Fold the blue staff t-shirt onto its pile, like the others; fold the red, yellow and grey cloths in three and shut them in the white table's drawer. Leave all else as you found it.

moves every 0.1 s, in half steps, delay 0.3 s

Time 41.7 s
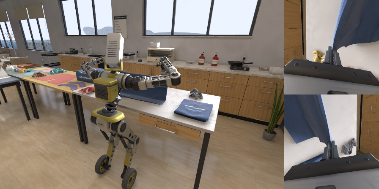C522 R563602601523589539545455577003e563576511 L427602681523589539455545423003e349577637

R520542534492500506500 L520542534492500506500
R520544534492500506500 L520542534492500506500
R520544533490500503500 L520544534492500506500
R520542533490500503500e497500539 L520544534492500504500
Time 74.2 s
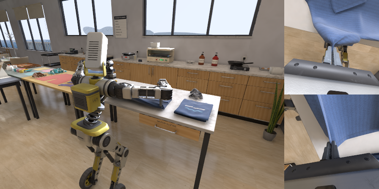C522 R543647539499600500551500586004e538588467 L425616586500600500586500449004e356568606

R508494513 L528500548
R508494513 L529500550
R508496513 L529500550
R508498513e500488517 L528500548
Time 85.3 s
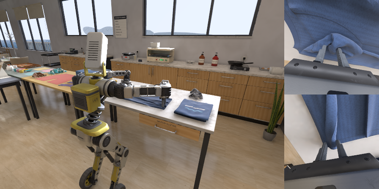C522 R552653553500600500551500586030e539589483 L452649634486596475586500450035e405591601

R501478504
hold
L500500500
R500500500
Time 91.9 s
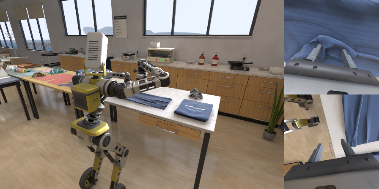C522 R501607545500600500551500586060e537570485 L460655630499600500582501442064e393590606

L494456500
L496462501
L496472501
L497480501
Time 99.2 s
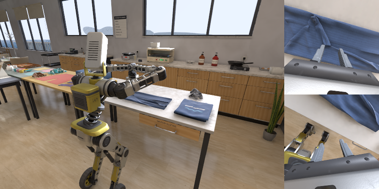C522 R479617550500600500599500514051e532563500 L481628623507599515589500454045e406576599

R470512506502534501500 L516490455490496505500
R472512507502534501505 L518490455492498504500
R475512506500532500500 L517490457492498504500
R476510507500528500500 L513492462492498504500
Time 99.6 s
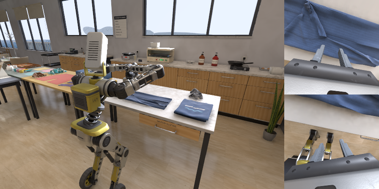C522 R473619551500600500599500486048e529561506 L485625613503600507590500456045e412576596

R483506507500522500500 L510494472492498504500
R488504504500516500500 L507496481
Re495492502 L504498489
R498502499
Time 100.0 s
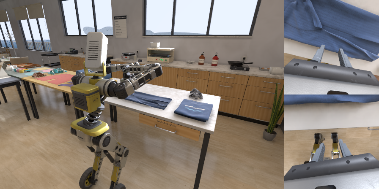C522 R467622553500600500593500464046e526560511 L488623604500600501590500457045e417575591

hold
hold
hold
hold
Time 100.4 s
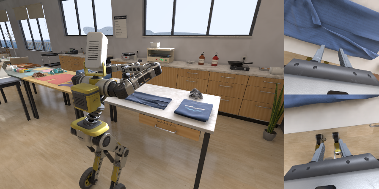C522 R466622553501600500591499459046e524558512 L489623602500600500590500457045e418575590

B501500498
B501500493
B500500485
B500500476
L501500498 B500500468
L503500499 B500500460
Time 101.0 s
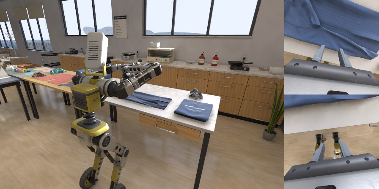C522 R467622553500600500591499458046e525558511 L491623601500600500590500456045e419575590

B500500453
R501500498 B500500447
B500500442
L501500498 B500500436
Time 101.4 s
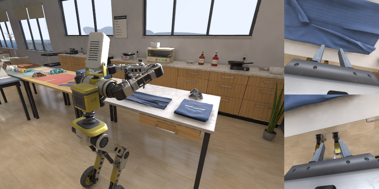C522 R473622546500600500586500448046e526558500 L501623591500600500584500447045e428575589

B500500431
R501500498500502500500 B500500427
B500500425
B500500422
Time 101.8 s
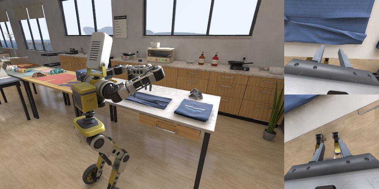C522 R481622533500600500574500433046e524558480 L518623572500600500573500432045e444575584

B500500420
B500500420
B500500420
B500500421
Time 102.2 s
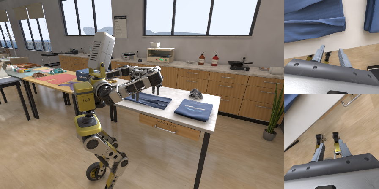C522 R487622516500600500556500417046e517558453 L532623545500600500555501416045e464575574

B500500423
B500500426
B500500429
B500500433
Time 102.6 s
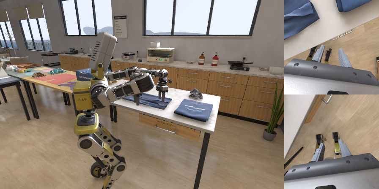C522 R490622496500600500533500406046e503558428 L540623513500600501532501405045e481575558

B500500438
B500500444
B500500451
R501498503 L502500501 B500500457
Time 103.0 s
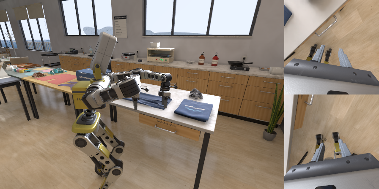C522 R487622479500600500512500401046e485558410 L541623485500600501511501401045e493575541

B500500464
B500500472
L499500502 B500500480
B500500488
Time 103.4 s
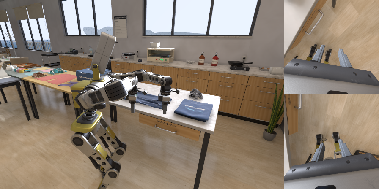C522 R484622468500600500497500400046e471558399 L538623466500600501496501400045e499575528

R500502500500498500500 L501500503 B501500495
B507500500
B519500501
R504500501 B532500500
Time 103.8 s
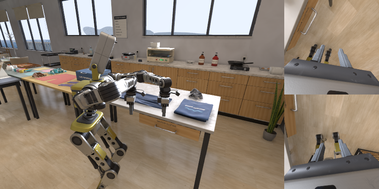C522 R482622464500600500492500400046e464558395 L536623459500600501491501400045e501575522

B543500500
B552500500
B558500500
B561500500
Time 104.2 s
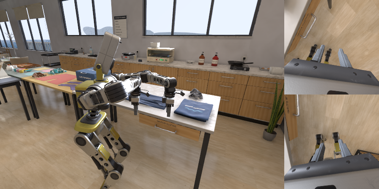C522 R492622463500600500493500400046e472558394 L546623458500600500491500400045e508575521

B562500500
B560500500
B555500500
R498500499 B548500500
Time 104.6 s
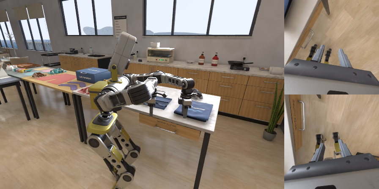C522 R518622458500600500493500400046e497558390 L572623453500600500491500400045e533575516

B539500500
B528500500
B516500500
B505500501
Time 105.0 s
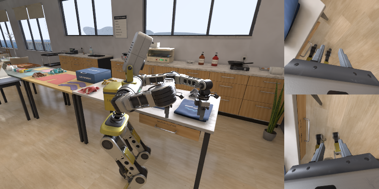C522 R542622454500600500493500400046e521558385 L595623449500600500491500400045e558575512

B500500507
B499500515
B500500523
L501500503 B500500532
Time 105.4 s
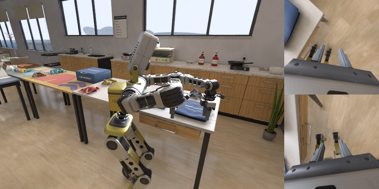C522 R548622453500600500493500400046e529558384 L601623448500600500491500400045e566575510

B501500540
R501500503 B501500547
L502500501 B500500554
B500500560
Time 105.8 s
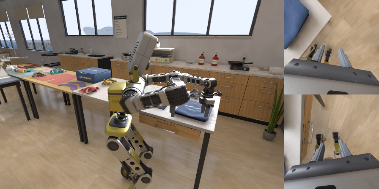C522 R550622459500600500502500400046e536558388 L603623459500600501500501400045e564575517

L499500502 B500500565
B500500570
B500500574
L498500499500498500500 B500500576
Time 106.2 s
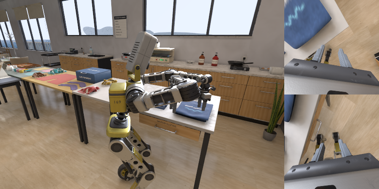C522 R553622473500600500519500402046e551558399 L606623482500600500517500401045e557575531

B500500578
L500500500 B500500580
B500500580
B500500579
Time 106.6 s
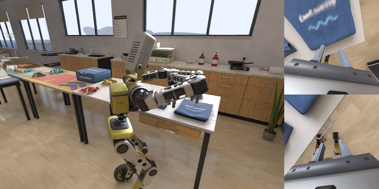C522 R554622491500600500541500409046e569558419 L604623512500600500540500408045e545575549

B500500577
B500500574
B500500571
B500500567
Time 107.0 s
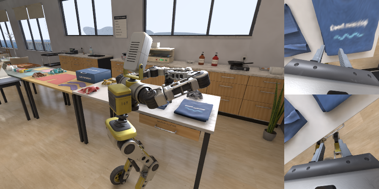C522 R551622510500600500562500422046e583558444 L593623543500600500562500421045e527575564

B500500561
B500500555
B500500548
B500500541
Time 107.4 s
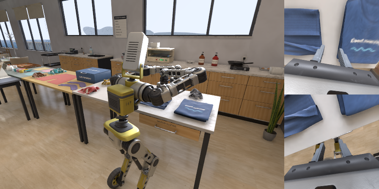C522 R544622526500600500578500437046e589558469 L578623567500600500577500436045e509575573

L501500498 B500500534
B500500526
R501500498 B500500517
L503500499500502500500 B500500508
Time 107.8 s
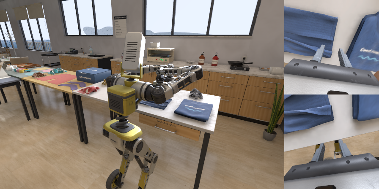C522 R537622535500600500586500449046e590558486 L565623581500600500585500448045e495575577

B505500502
B518500500
B533500499
B542500499
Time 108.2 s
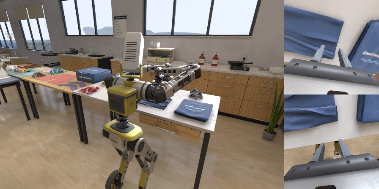C522 R535622538500600500588500453046e590558493 L561623584500600500587500451045e490575578

L501502503 B540500500
B529500500
B512500500
hold
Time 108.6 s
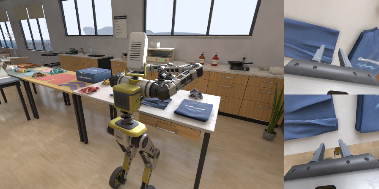C522 R544622550500600500588500452046e597558502 L570623596500600500587500451045e497575588

hold
hold
hold
hold
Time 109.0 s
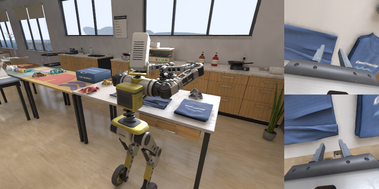C522 R546622554500600500588500452046e602558509 L573623600500600500587500451045e502575595

hold
R501520498 L500520500
R501544498500502500504 L501544498500500500505
R501564496 L501562498
R502574494 L499572497500502500500
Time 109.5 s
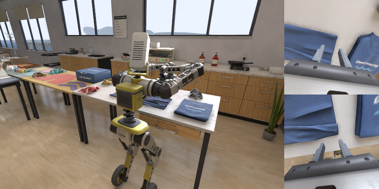C522 R546622554500600500588500452046e602558509 L573623600500600500587500451045e501575594

R502574494500502500500 L499572497
R501568496 L501566498
R501560496500502500500 L500558500
R501552498502502501500 L501552498500502500500
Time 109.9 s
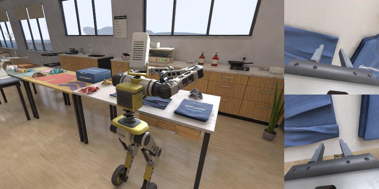C522 R547635553500600500588500452050e603564511 L573636600500600500587500450050e501581596

R500544500502502501500e501518509 L500544500
R500536500e499514510 L500538500
R500532500e499514508 L500532500
R502528501 L500528500
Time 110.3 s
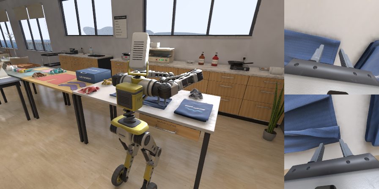C522 R547649552500600500587500450050e604572514 L573649600500600500586500450050e501588596

R500522500 L500524500
R500516500 L500518500
R500512500 L500510500
R500508500 L500508500
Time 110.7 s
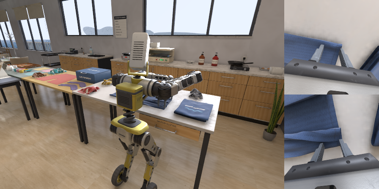C522 R547657552500600500586500450050e604575516 L573657600500600500586500449050e501592596

hold
hold
R500508500499500502492 L500506500500500500492
hold
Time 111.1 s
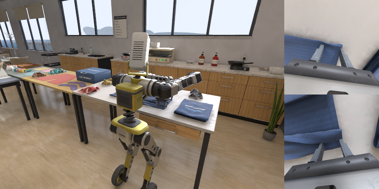C522 R547658552501600500586500450050e603576517 L573659600500600500586500449050e502593596

hold
hold
R501508498499500502494 L498506499499500502494
hold
hold
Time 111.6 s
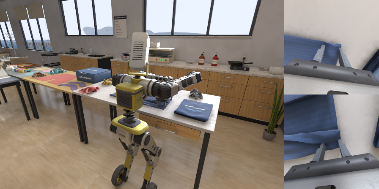C522 R547658552501600500586500450042e603576517 L573659600501600500586500449042e501593596

R500508500499500502493 L499506502500500500493
hold
hold
R499508497497500501494 L500506500499500502494
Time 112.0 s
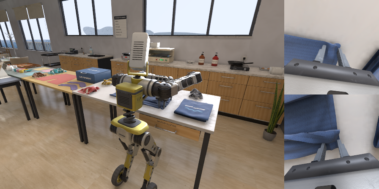C522 R547658552501600501586500450037e603576517 L573659600500600500586500449037e502593596

hold
hold
R500508500499500502492 L498506499500500500493
hold
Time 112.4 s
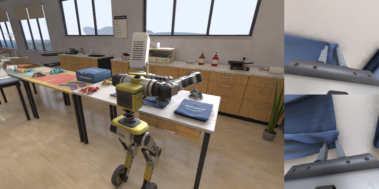C522 R547658552501600500586500450025e603576517 L573659600500600500586500449024e502593596

hold
R501508498
R501508498499500502494 L499506502499500502493
hold
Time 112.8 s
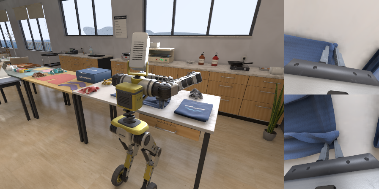C522 R547658552500600501586500450017e603576517 L573659599501600500586500449018e501593596

hold
R501508498498500499500
R501508498498500499495 L500506500500500500496
hold
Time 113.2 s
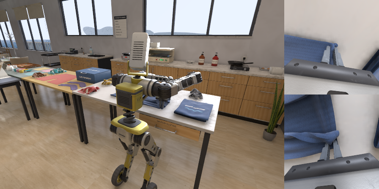C522 R547658552500600501586501450013e604576517 L573659600500600500586500449012e502593596

hold
hold
hold
hold
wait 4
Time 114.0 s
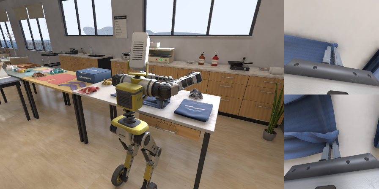C522 R547659552500600501586500450008e604576517 L573658600500600500586500449008e501593596

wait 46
R501498496 L500498500
R503488497 L501488498
R503476497498500499500 L503476499499500497500
R503466497497500497500 L504466499
R503462499 L503462499499500497500
R503464497499500497500 L503462497499500497500
R503464497499500497500 L503462499499500497500
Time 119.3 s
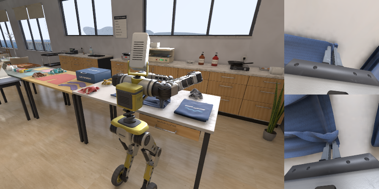C522 R547656552500600500586500450007e604575516 L573656599501600500586499449007e501592596

R503464497497500497500 L503464499497500497500
R503466499 L504466499
R503470499499500497500 L503470497
R503478499 L503478497
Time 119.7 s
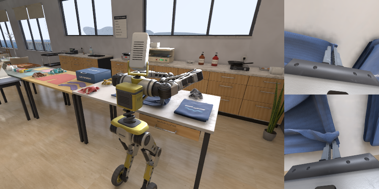C522 R548647551503600499586497450007e604570514 L574647599503600499586497449007e500587597

R503484499 L503484499499500497500
hold
R500498500
L500500500
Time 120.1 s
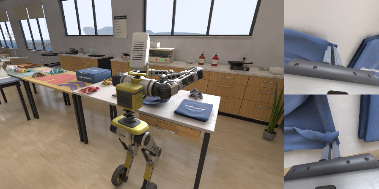C522 R548641551504600498586495450007e603566512 L574641599504600498586496449007e500584597

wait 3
R499500497
L498500499
hold
hold
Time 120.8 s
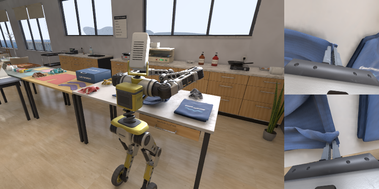C522 R549640551504600498586495450007e603566512 L574640599505600497586494449007e500584597

hold
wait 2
R503488497499500497500e494484498 L505486498499500497500
R508472494496500494500 L508470494498500495500
R510456495494500492500 L511456493496500492500
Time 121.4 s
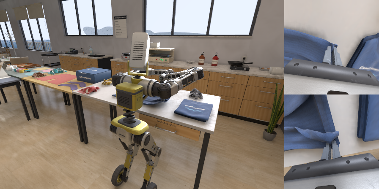C522 R549640551504600498586495450007e603566512 L574640599505600497586494449007e499584598

R510448495495500490500 L511448493494500492500
R511444493495500490500 L510444495494500492500
R509442493495500490500 L510442495495500490500
R508444494493500489500 L508442496493500489500
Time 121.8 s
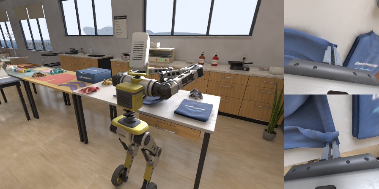C522 R550632550509599495586490450007e602561511 L576632597509599495586490450007e499581598

R505444498493500489500 L505442498493500489500
R505442498493500491500 L505444498495500490500
R503442497493500489500 L506442496493500489500
R503440499494500487500 L503440499493500489500
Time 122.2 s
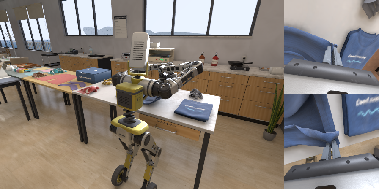C522 R552620548517598491585481451007e599555509 L578619596517598490585481450007e498576598

R500438500492502487500 L499436502493500489500
R497438501491500488500e463456502 L497438501492500487500
R497440503491500488500e454444492 L495440502492500487500
R492446504494500487500e450446491 L492446504493500489495
